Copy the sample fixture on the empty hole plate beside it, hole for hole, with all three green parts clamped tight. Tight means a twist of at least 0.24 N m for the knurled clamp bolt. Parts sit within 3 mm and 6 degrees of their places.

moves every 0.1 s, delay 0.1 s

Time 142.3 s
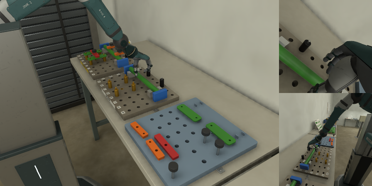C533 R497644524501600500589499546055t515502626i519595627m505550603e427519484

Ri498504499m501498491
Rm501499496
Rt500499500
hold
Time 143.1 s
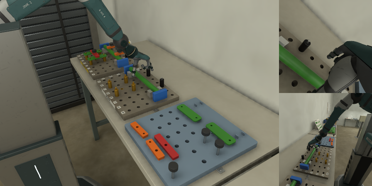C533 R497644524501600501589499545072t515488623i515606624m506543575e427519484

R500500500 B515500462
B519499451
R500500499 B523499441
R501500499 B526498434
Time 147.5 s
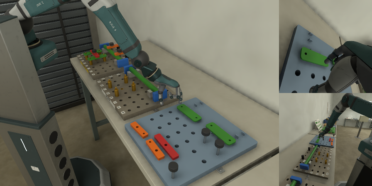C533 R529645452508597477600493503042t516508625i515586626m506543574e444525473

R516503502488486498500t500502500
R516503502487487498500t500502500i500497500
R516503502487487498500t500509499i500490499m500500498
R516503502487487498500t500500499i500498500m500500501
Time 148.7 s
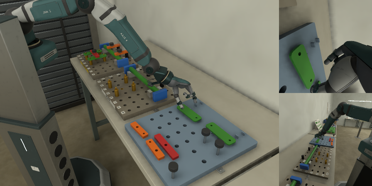C533 R547648453533575443587500550038t515510625i515583625m506543574e449539477

R500500500
hold
R500502500
R500509500
R500518500
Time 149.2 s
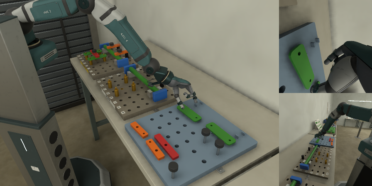C533 R547648453533575443586500550038t515510625i515583625m506543574e449540477

R500523500
R500523500
R500519501
R500514501
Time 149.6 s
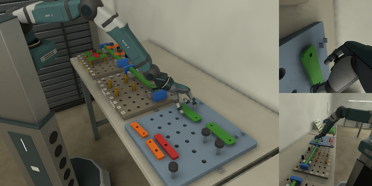C533 R547657453533575443586500550038t515510625i515583625m506543574e451547476

R500507501
hold
hold
Rt500505500i500495500
hold
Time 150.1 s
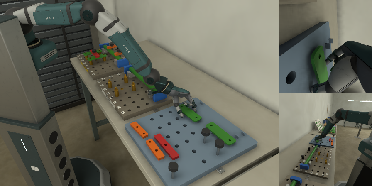C533 R547661453533575443586500550038t515510625i515583625m506543574e451550476

Ri500495500
R499501500t500504500i500495500
Ri500495500
Rt500504500i500495500
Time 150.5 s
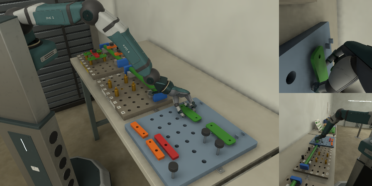C533 R547661453533575443586500550029t515516625i515577625m506543574e451550476

R500500500t500504500i500501500
Rt500505500i500501500
Rt500503499i500496499
R500498501t501509498i501488498m500500498
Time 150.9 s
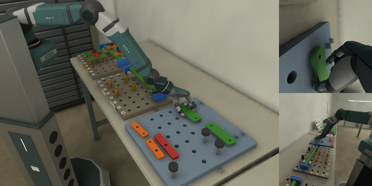C533 R547661453533575443586500550026t515518625i515576626m506543574e451550476

R500495501t502516497i502482497m500500497
R500488500t501519496i502482496m500500497
R501481499i502482496m500500497
R501471499t500519496m500500497
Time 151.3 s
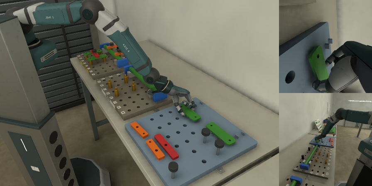C533 R547659453533575443586500550024t516519624i516573625m506543571e451549476

R500465500m500500497
R500464500m500500497
R499470500
R500482500m500500497
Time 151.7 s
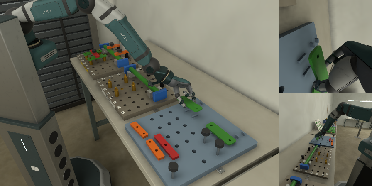C533 R547646453534575443586500550024t515520624i516573625m506544568e449538477

R500493500
Rm500500497
hold
hold
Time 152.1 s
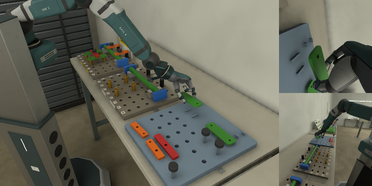C533 R547642453533575443586500550024t515520624i516573625m506544564e448534477

Rm500502499 B497500503
B492500510
B486500518
B481500525
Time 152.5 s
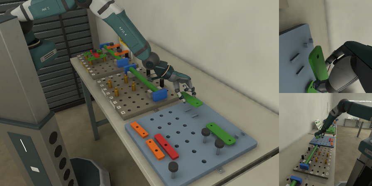C533 R547642454534575443586500551024t515520624i516573625m506545563e448534477

B475499531
R500499501 B470499538
B465499544
B460498550
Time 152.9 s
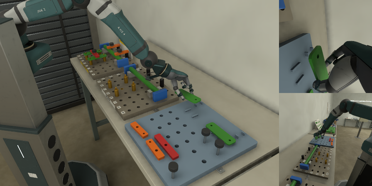C533 R546642461539575447581500559025t515520624i516573625m506545563e445534475

R499499501 B455498558
B451497562
R500499500500500500500 B447497567
B443496571
